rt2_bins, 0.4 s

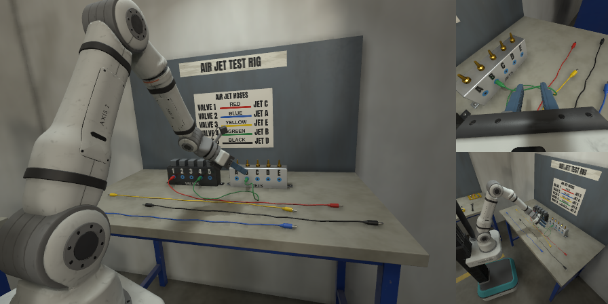R 641 -1 126, 63 -48 -61, -60 -80 0, 32. Base. Camera -58 -398 370, 82 53 -21, 53 -85 -6

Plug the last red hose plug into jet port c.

0 146 37 126 129 129 88 181 128 128 128
